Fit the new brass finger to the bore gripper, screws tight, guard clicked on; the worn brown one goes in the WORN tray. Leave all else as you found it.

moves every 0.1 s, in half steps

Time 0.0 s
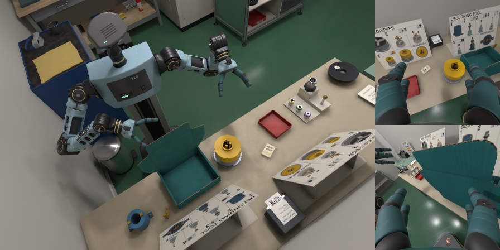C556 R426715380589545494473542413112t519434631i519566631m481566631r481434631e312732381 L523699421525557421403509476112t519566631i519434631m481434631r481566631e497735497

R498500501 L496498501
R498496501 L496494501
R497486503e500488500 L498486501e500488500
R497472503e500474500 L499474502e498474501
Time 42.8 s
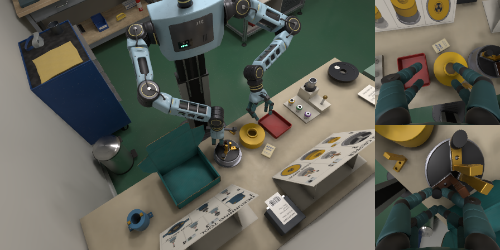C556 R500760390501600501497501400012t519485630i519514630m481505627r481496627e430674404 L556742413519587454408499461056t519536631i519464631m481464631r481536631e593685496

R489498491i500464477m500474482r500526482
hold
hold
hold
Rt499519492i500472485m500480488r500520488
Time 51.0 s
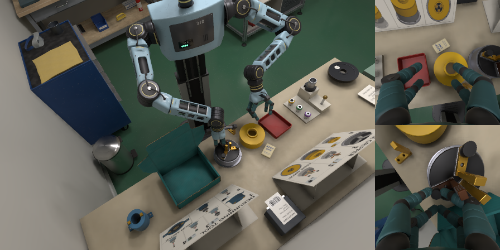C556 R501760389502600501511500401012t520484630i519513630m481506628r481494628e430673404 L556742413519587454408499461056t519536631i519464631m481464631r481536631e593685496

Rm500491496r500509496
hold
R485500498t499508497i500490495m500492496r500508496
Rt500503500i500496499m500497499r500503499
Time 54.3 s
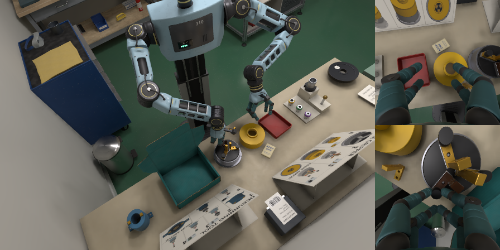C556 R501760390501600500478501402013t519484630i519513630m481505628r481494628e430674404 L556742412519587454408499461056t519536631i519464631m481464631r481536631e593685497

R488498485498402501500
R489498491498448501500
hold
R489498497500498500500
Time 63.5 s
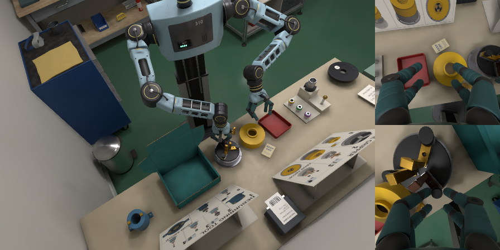C556 R505759394501600501403500523020t519482631i519518631m481519631r481481631e433679407 L556741412519587454408499461056t519536631i519464631m481464631r481536631e593685496

R514498498500600500500
Rt500500501
Rt500499500
R496500501499502498500t500499500
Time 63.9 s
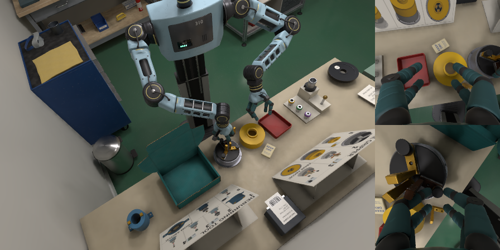C556 R507759393500600500415500553020t519482631i519518631m481519631r481481631e435680408 L556741412519587454408499461056t519536631i519464631m481464631r481536631e593685496

hold
hold
R498498501500500500500
Rt500504500i500496500m500495500r500504500
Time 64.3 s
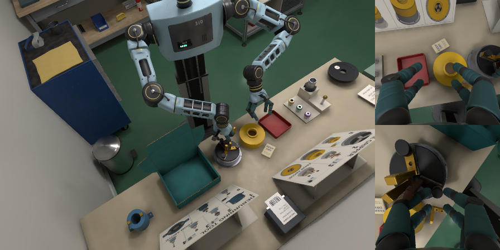C556 R507759393501600500415501553020t519482631i519518631m481519631r481481631e434680408 L555741412519587454408499461056t519536631i519464631m481464631r481536631e593685497

Rt500509497i500485495m500485495r500515495
R494498502500492500500t500522489i500466481m500466482r500534481
R489498505500450500500t500523487i500464477m500467479r500534478
R481498507498402501500t500517492i500472485m500484490r500517490
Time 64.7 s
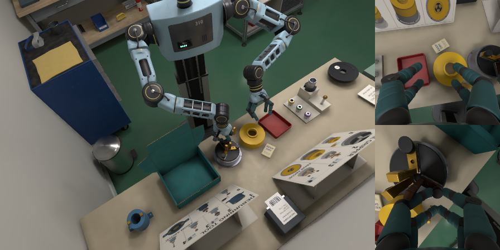C556 R506759394501600501408500540013t519485629i519515630m481505626r481495626e434680408 L556741412519587454408499461056t519536631i519464631m481464631r481536631e593685497

R476498504498366499500m500485491
R473498501498354499500t499518492i500471484m500483490r500518489
R472498497500352500500t499520491i500469482m500481488r500520488
R475498492498352501500
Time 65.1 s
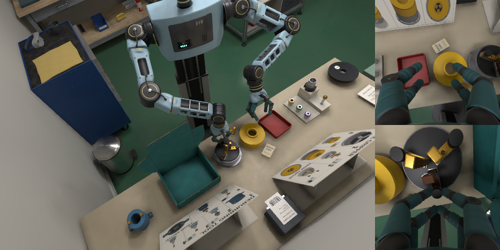C556 R502759393501600500410501456013t519485630i519514630m481505626r481495627e431677406 L556741412519587454408499461056t519536631i519464631m481464631r481536631e593685497

R478498487500352500500t500519491i500471483m500482489r500519488
R479498483498352501500i500472484r500518489
R484498479498350501500t500518492m500483490
R488498478498358501500
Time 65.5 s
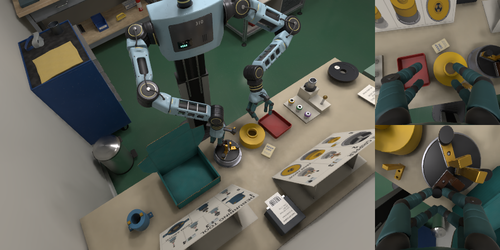C556 R500759391501600500478500402013t519485630i519514630m481505627r481495627e430674404 L556741413519587454408499461056t519536631i519464631m481464631r481536631e593685497

R491498484500400500500i500473485m500484490r500517490
hold
hold
hold
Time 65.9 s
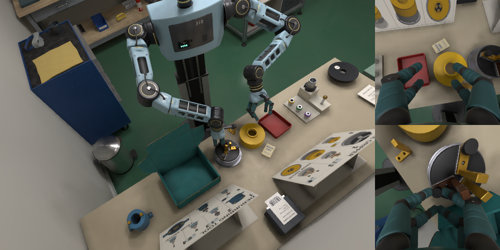C556 R500759389501600501511500401013t519485630i519514630m481505627r481495627e430673404 L556741413519587454408499461056t519536631i519464631m481464631r481536631e593685496

hold
Rt500513494i500479490m500488493r500513493
R494498502500510500500t500505498i500493497m500496498r500504498
R494498508500550500500t500499500i500501500m500501500r500499500
R496498516500598500500t500498500i500502500m500502500r500498500
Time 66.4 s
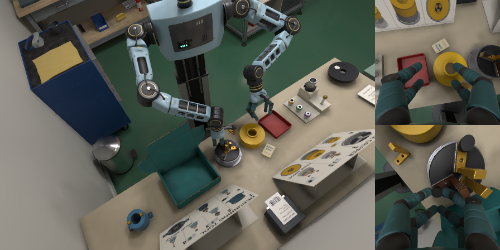C556 R500759390501600500496500400017t519483630i519516630m481507627r481493627e430673404 L555741412519587454408499461056t519536631i519464631m481464631r481536631e593685496

R501498520500634500500
R508498523500648500500
R514498521502650499500
R517500516502650499500t500502500
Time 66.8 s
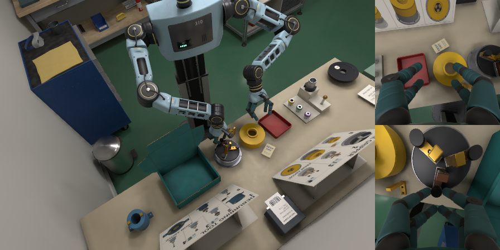C556 R501759393501600500421501438019t519481630i519517630m481508627r481492627e430675405 L555741412519587454408499461056t519536631i519464631m481464631r481536631e593685496

R518500512502650499500
R521498507500650500500
R521498503500650500500
R520498499500640500500t500501499
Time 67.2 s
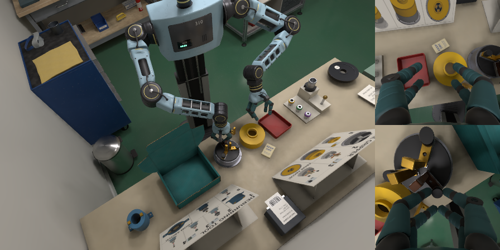C556 R505759394501600500403501523018t519482630i519517630m481508627r481492627e433679407 L555741412519587454408499461056t519536631i519464631m481464631r481536631e593685497

R512500499500600500500
hold
R500498500500516500500t500499500
hold
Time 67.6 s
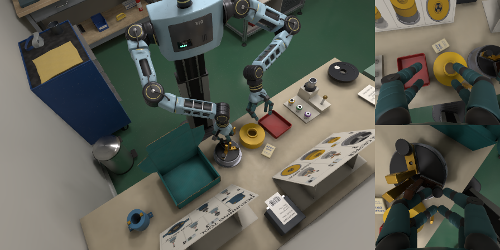C556 R507759393501600500416500554019t519482630i519517630m481508627r481492627e435680408 L556741412519587454408499461056t519536631i519464631m481464631r481536631e593685497

hold
hold
Rt499502501i500501500m500506504r500493504
R497500503500490500500
R489500505500450500500
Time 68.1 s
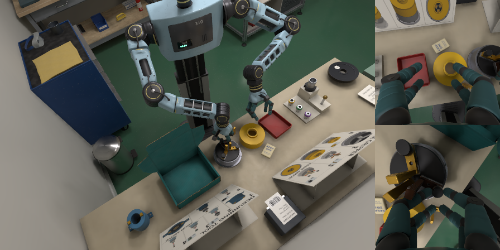C556 R507759393501600500415500553019t519483630i519518631m481512629r481488630e435680408 L555741412519587454408499461056t519536631i519464631m481464631r481536631e593685497

R481500507499402498500t500505498i500490497m500494498r500507498
R474498505498368499500t500516493i500473488m500475487r500526487
R474498503498354499500t500526485i500461474m500463473r500538473
R474498497498352501500i500463476m500470478r500530477
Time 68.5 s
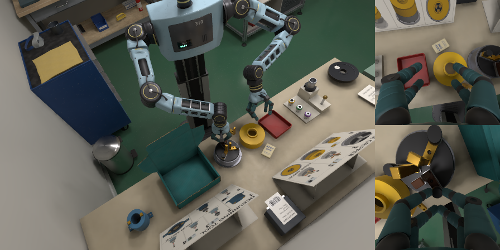C556 R504759394501600500401501489013t519485630i519514630m481505627r481495628e432678406 L555741412519587454408499461056t519536631i519464631m481464631r481536631e593685497

R475498492500350500500t500523488i500467480m500474482r500526481
R478498487500350500500t500521490i500470483m500477485r500524484
R481498482498350501500t500519491i500471484m500478486r500522486
R485498481498352501500t500518492i500472485m500479488r500521487
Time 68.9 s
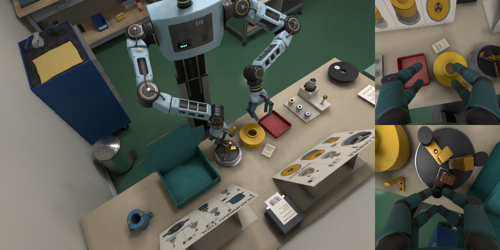C556 R501759392501600500447501415013t519485630i519514630m481505627r481495628e430675404 L556741412519587454408499461056t519536631i519464631m481464631r481536631e593684497

R488498480498360501500i500473486m500480488r500520488
R492498486500402500500t500517493i500474487m500481489r500519489
R494498491500448500500t500516493i500475487m500482489r500518489
Ri500476488m500483490r500517490
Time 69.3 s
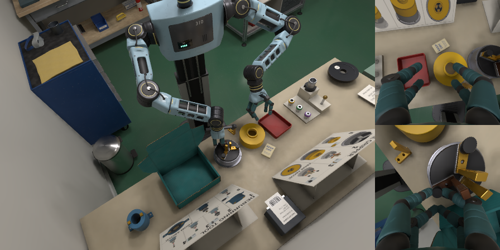C556 R500759389501600500510500400013t519485630i519515630m481505628r481495628e430673404 L556742412519587454408499461056t519536631i519464631m481464631r481536631e593685497

Rt499515494i500477489m500484491r500516491
hold
Rt499511496i500483493m500488494r500512494
Rt500504499i500494498m500496498r500504498
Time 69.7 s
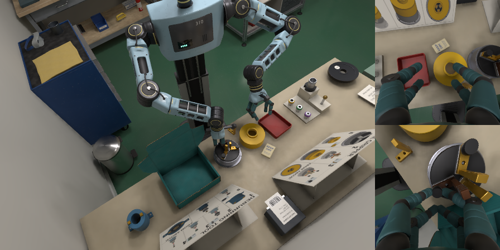C556 R500759389501600500511500401014t519485630i519515630m481506628r481495628e430673404 L556741413519587454408499461056t519536631i519464631m481464631r481536631e593685496

R494498502500510500500t501499500i500501500m500501500r500499500
R496498509500552500500t501498500i500503500m500503500r500498500
R498498517500600500500m500502500
R504500522500634500500
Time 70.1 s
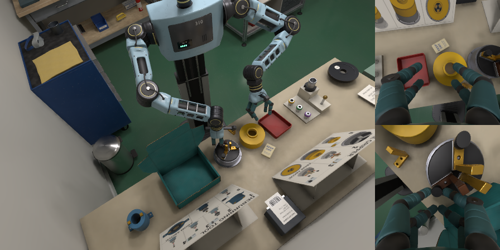C556 R500759390501600500486500401019t520482630i519517630m481508628r481493628e430674404 L555741412519587454408499461056t519536631i519464631m481464631r481536631e593685496

R508500523500646500500i500499500
R514500521502648499500
R517498516502650499500t499500499
R518498512502650499500
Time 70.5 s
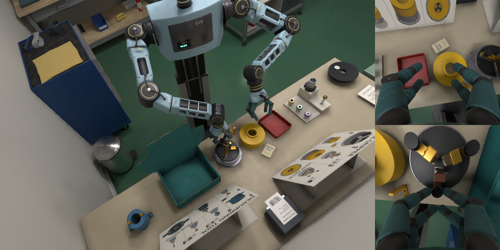C556 R502759394501600501415501448019t520482630i519517630m481509628r481492628e431676405 L556741412519587454408499461056t519536631i519464631m481464631r481536631e593685497

R519498507500650500500t500502500
R519498503500648500500
R520498499500640500500
R514500496500600500500
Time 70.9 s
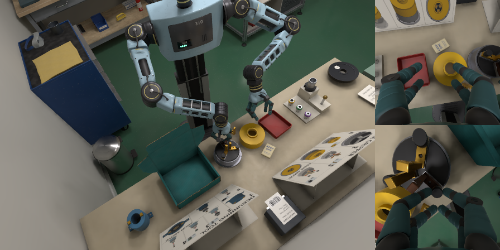C556 R506759394501600500406501533018t519483630i519517630m481509628r481492628e434679407 L555741412519587454408499461056t519536631i519464631m481464631r481536631e593685497

R506500500500552500500
Rt500502500
Rt500502499
Ri500498499
Rt499499501i500499500m500505503r500495503
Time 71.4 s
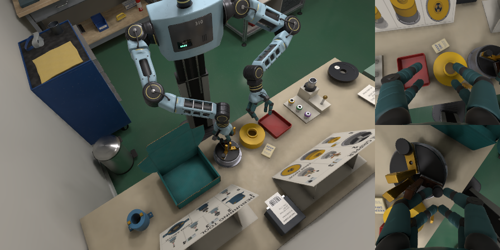C556 R507759394501600500415500553017t519484630i519517630m481509628r481492628e435680408 L555741412519587454408499461056t519536631i519464631m481464631r481536631e593685497

Rt499508498i500486495m500492497r500508497
R494498502500492500500t499518492i500472486m500477487r500523487
R488500503500450500500t500525487i500464477m500468478r500532477
R481498505500402500500t500521489i500469482m500476484r500524483
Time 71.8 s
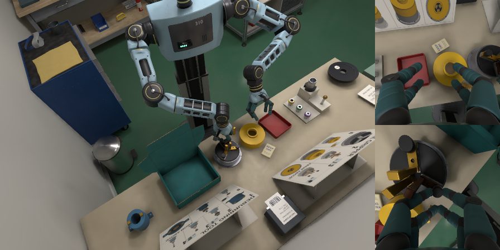C556 R506759394501600500408500540013t519485630i519515630m481505628r481496628e435680407 L556741412519587454408499461056t519536631i519464631m481464631r481536631e593685497

R476498504498368499500t500518491i500472485m500479487r500522486
R473498501498354499500t500517493i500474487m500481489r500519489
R474498495499350498500t500516493i500476488m500482490r500518489
R475498490500350500500t500515494i500477489m500483491r500517490
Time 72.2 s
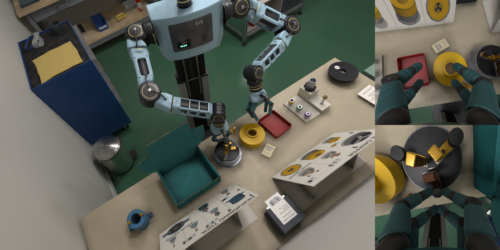C556 R502759394501600500410501456013t519485630i519515630m481506628r481495628e431677405 L555741412519587454408499461056t519536631i519464631m481464631r481536631e593685497

R477498485500352500500t500514494i499478490m500484492r500516491
R483498482498352501500i499479491m500485492r500515492
R486498479498352501500t500513495i499480492m500486493r500514493
R490498480498358499500i499481492m500487493r500513493
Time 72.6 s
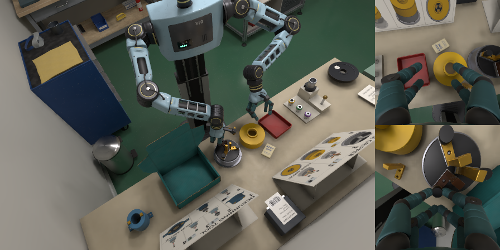C556 R500759391501600500477500403014t519485630i519515630m481506628r481495628e430674404 L556741413519587454408499461056t519536631i519464631m481464631r481536631e593685497

R494498485500400500500t500512496i499482493m500488494
R496500493500448500500t500511496i499483493m500489495r500511494
Rt500510496i499485493m500490495r500510495
Rt500509497i499486494m500492496r500509496
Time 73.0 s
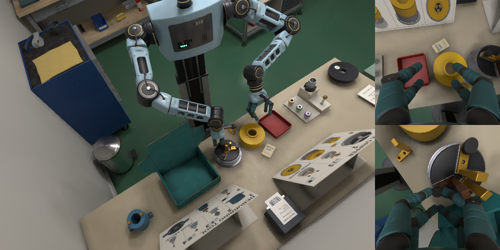C556 R500759389501600500511500401014t519485630i519515630m481506628r481495628e430673404 L556741412519587454408499461056t519536631i519464631m481464631r481536631e593685497

Ri499487495r500508496
Rt500506498i499490497m500494498r500506498
Rt500502499i500497499m500498499r500502499
R497498503500508500500t500499500i500501500m500501500r500499500
R496500509500550500500t500497500i500503500m500503500r500497500
R498500517500598500500
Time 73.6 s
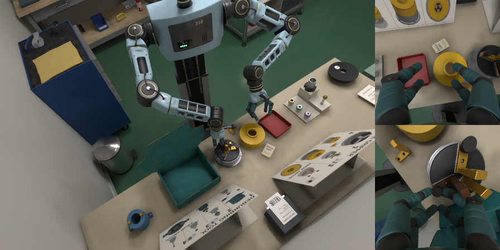C556 R500759389501600500503500400018t519482630i519517631m481508629r481493629e430673404 L555741412519587454408499461056t519536631i519464631m481464631r481536631e593685496

R504500522500634500500
R508498523500646500500i500499500
R512498522502648499500i500499500
R517498516502648499500
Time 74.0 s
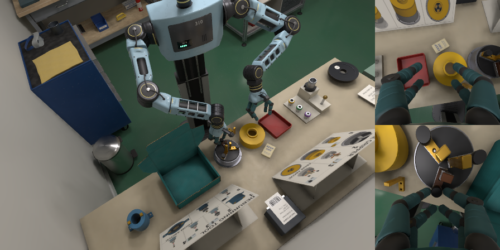C556 R501759393501600500428501430020t519481630i519518631m481510629r481491629e430675405 L555741412519587454408499461056t519536631i519464631m481464631r481536631e593685497

R518500514502650499500m500503500r500497500
R521498507500650500500t500501500i500501500m500507501r500493501
R521498503500650500500m500507502r500492502
R520498499500640500500t499500501m500506502r500493502
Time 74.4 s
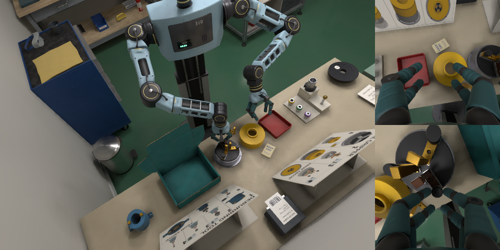C556 R505759394501600500401501512020t519482630i519518631m481515630r481486630e433679407 L555741412519587454408499461056t519536631i519464631m481464631r481536631e593685497

R512500497500600500500m500504501
Ri500501500
R500498500r500498500
hold
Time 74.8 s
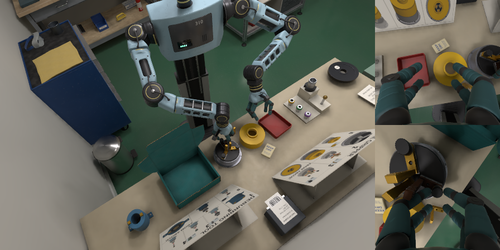C556 R507759394501600500416501554021t518481631i519519631m481518631r481482631e435680408 L556741412519587454408499461056t519536631i519464631m481464631r481536631e593685497

hold
Rt500504500i500496500m500496500r500504500
R494498502500492500500
R489498505500450500500t500501499i500499500m500500501r500501500
R481498507500402500500t500512495i500483493m500484493r500516493
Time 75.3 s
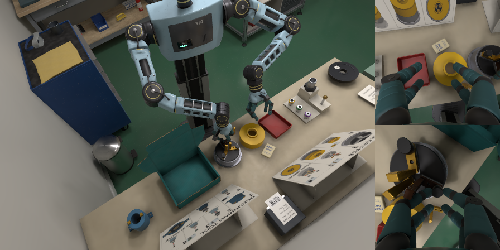C556 R507759394501600500412501547018t518483631i519517631m481516631r481484631e434680407 L556741412519587454408499461056t519536631i519464631m481464631r481536631e593685497

R476500504498368499500t500522489i500470483m500471483r500530483
R473500501498354499500t500524487i500466479m500469480r500531480
R474498497498352501500t500523489i500468482m500479487r500521487
R475498492500350500500t500521490i500470484m500481489r500519489
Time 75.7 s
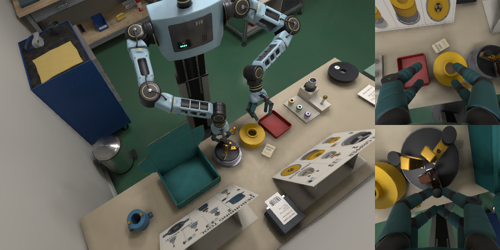C556 R503759394501600500406501467013t518485630i519515630m481505626r481495626e431677405 L556741412519587454408499461056t519536631i519464631m481464631r481536631e593685497

R478498487500352500500i500471484
R481498482500352500500t500520491i500471485m500482490r500518490
R486498479498352501500t500519492i500473486m500483491r500517491
R490498478498358501500t500518492m500484491r500516491
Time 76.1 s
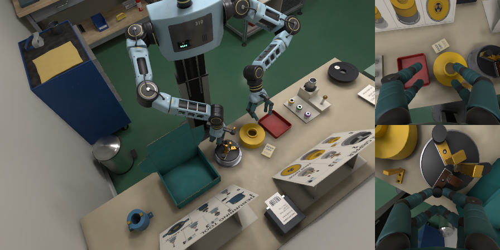C556 R500759391501600500467501406013t518485630i519515630m481505627r481495627e430674404 L556741412519587454408499461056t519536631i519464631m481464631r481536631e593685497

R494498485498400501500i500475487m500485491r500515491
R496498493500448500500t500517493i500476488m500486492r500514492
Rt500516494i500477489m500487493r500513493
Rt500515494m500488494r500512494
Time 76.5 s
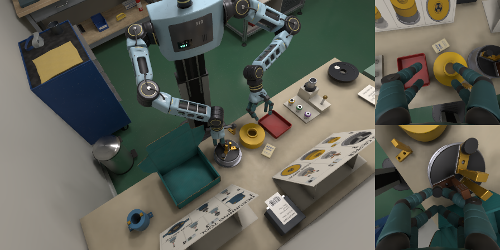C556 R500759389500600500511500401014t519485630i519515630m481505627r481495627e431673404 L556741412519587454408499461056t519536631i519464631m481464631r481536631e593685497

Ri500478490
Rt500511496i500484493m500492496r500508496
Rt500504499i500494498m500497499r500503499
R497498503499510498500t500499500i500501500m500501500r500499500
R496498509499550498500t500497500i500503500m500503500r500497500
R498500517500598500500
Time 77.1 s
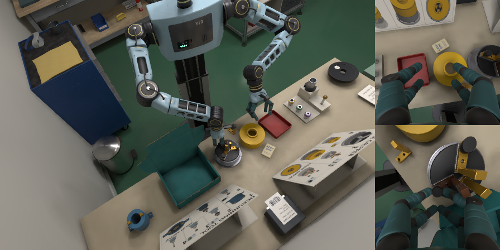C556 R500759390501600500503500400018t519483631i519517631m481508628r481493628e430673404 L555741412519587454408499461056t519536631i519464631m481464631r481536631e593685497

R502500522500632500500
R508500523502646499500i500499500
R514498521502648499500
R517498516502650499500
